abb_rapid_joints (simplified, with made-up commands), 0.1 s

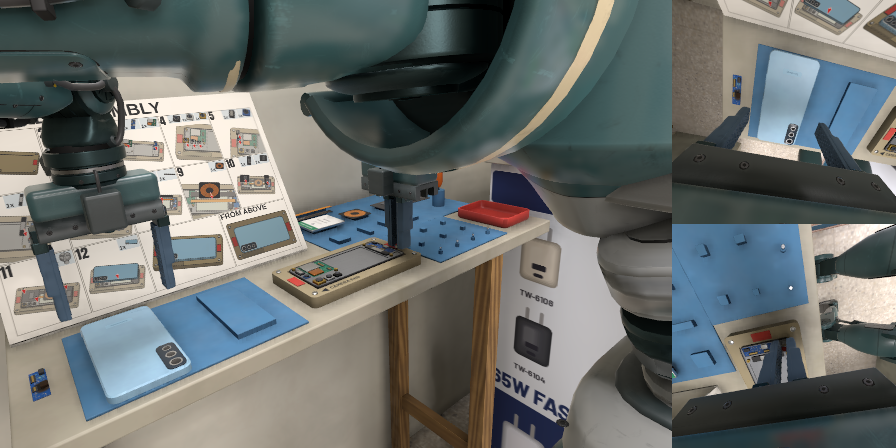R joints 73 25 -86 119 -105 94 2, 329 -42 38, -1 0 -100, -100 -2 1, 9. L joints 86 79 -92 122 -94 86 43, 362 341 74, 0 0 -100, 1 -100 0, 92. Torso joints 379. Base. Camera -116 395 271, 77 -56 -31, -60 -80 -6
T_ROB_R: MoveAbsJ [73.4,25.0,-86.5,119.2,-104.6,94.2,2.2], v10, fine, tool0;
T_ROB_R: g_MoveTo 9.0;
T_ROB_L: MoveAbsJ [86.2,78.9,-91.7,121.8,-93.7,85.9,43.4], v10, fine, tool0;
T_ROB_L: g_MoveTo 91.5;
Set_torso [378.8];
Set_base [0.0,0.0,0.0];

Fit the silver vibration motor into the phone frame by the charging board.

T_ROB_R: MoveAbsJ [73.2,24.9,-86.7,119.1,-104.9,94.0,2.2], v10, fine, tool0;
T_ROB_R: g_MoveTo 6.4;
